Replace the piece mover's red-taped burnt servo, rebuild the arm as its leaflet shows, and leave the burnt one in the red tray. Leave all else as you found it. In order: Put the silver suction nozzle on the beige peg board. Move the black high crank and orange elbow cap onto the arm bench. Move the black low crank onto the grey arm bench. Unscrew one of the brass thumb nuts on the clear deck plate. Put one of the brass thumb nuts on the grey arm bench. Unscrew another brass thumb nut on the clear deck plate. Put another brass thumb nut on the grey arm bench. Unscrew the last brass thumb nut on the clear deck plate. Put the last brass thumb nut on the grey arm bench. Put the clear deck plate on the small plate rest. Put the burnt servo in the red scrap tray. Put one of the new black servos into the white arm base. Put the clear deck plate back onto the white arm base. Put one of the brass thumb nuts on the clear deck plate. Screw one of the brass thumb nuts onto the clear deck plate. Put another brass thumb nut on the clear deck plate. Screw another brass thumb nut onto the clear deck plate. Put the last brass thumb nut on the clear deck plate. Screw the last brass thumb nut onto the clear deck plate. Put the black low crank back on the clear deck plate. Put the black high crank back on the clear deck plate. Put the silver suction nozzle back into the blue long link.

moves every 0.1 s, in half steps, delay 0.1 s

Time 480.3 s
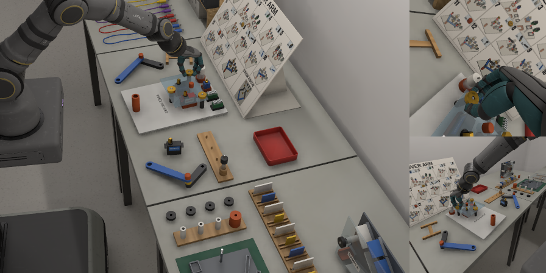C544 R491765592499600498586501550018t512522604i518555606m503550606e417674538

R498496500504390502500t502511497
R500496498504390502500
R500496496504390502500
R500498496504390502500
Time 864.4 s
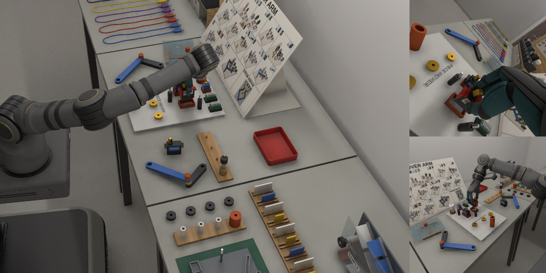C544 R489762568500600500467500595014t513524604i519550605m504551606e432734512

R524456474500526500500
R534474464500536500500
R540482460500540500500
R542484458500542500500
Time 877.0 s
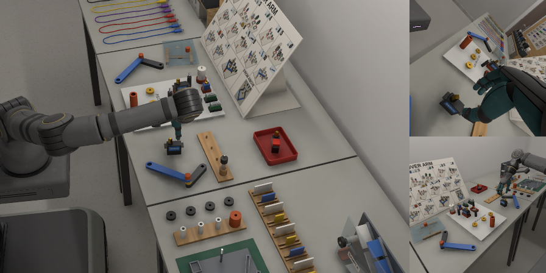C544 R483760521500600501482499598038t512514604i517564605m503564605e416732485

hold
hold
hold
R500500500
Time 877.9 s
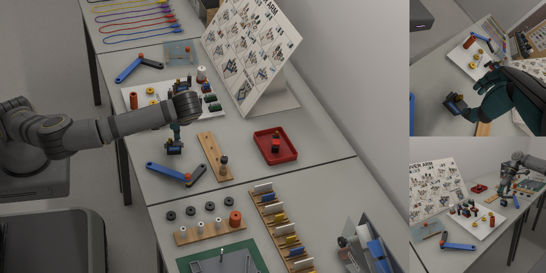C544 R482762521500600500481500598038t512514604i517564605m503564605e415733484

R496516498500506500500
R496516498500506500500
R496516500500506500500
R498516500500506500500
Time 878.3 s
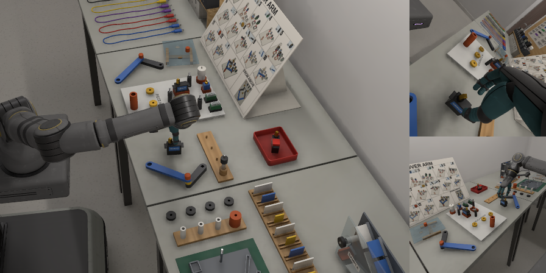C544 R482765521500600500485500599038t512514604i517564605m503564605e413733482

R496516500500506500500
R498516500500506500500
R498516500
R500516498
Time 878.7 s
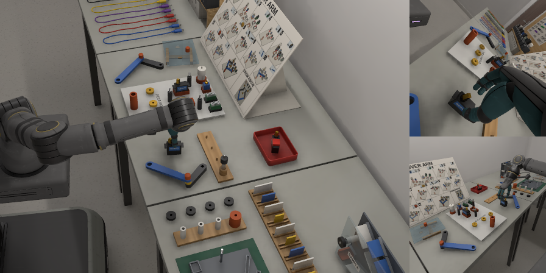C544 R481767521500600500488500599038t512514604i517564605m503564605e412734481

R500514498
R500514500
R500514500
R500514502
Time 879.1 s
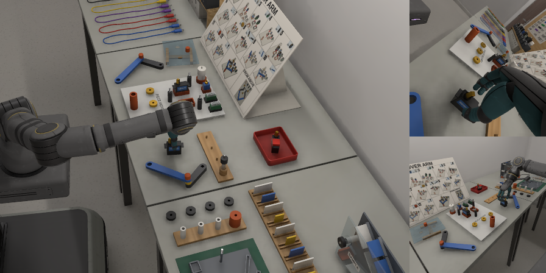C544 R481769520500600500488500599038t512514604i517564605m503564605e412734480

R500514500
R500514502
R502516500
R502514500
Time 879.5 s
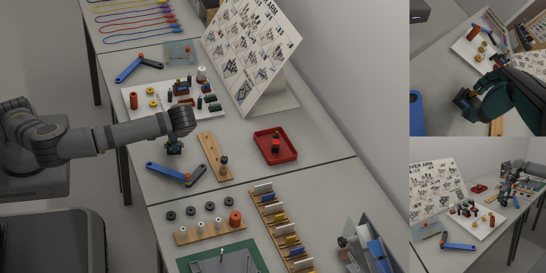C544 R481772521500600500488500599038t512514604i517564605m503564605e412735479

R500510500
R500506500
hold
hold
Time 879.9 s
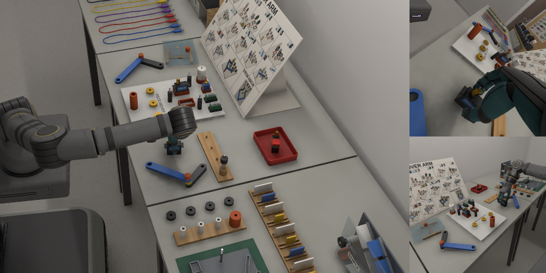C544 R481773520500600500488500599038t512514604i517564605m503564605e412736479

hold
Rt500502500i500498500m500497500
Rt500505500i500496500m500495500
Ri500496500
Rt500504500i500496500m500495500
Rt500503500i500496500m500495500
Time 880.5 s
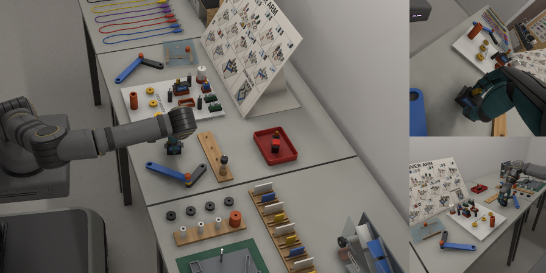C544 R481773520500600500488500599031t512517604i517561605m503560605e412736479

Rt500503500i500496500m500495500
Rt500503500i500496500m500495500
Rt500503500i500496500m500495500
Rt500504500i500496500m500495500
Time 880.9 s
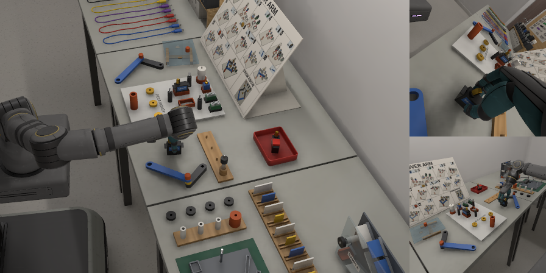C544 R481773520500600500488500599023t513521604i517557605m504555605e412736479

Ri500496500m500495500
Rt500499500i500496500m500500499
Ri500496500m500501499
Rt500505499i500498499m500497499
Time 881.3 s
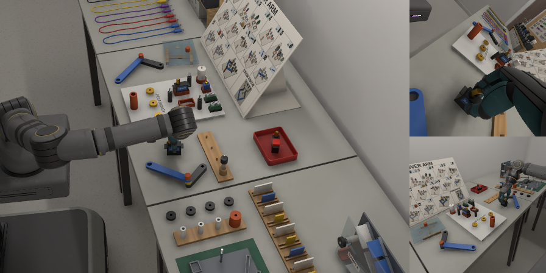C544 R481773520500600500488500599018t513522605i517553605m503551606e412736479

Rt501516496i500494497m500494498
Rt502524492i500489495m500491497
Rt503525491i499487495m500491497
Ri499486495m501491496
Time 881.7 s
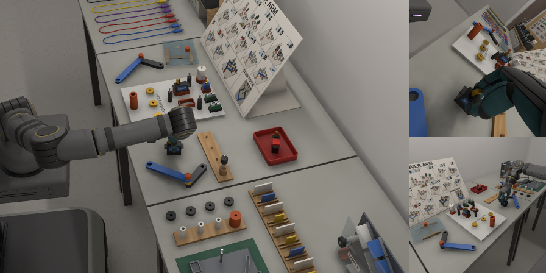C544 R481773520500600500488500599015t513524604i518551605m503551605e412736479

Rt502523492
R500494500
R500488500m500491496
R500482500
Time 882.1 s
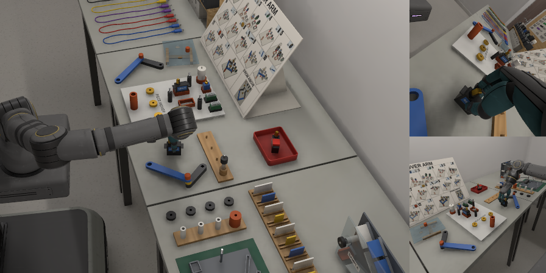C544 R481773520500600500488500599015t513524604i517551605m504551605e412736479

R500478502
R500466504
R502450508
R502438510
